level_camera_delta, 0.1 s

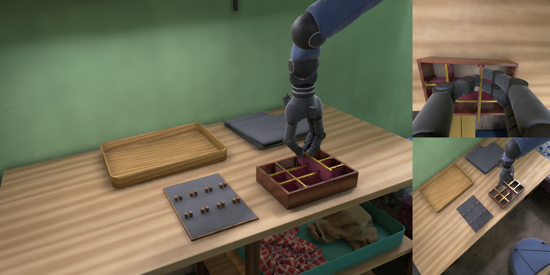R 260 497 928, 6 100 1, 92 -6 38, 0, tips 0 -12 176, 15 10 178, -15 10 178. Camera 579, -3 43 90, 100 6 0

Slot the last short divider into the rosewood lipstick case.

R500511501500500500500t500517492i500486494m500487494
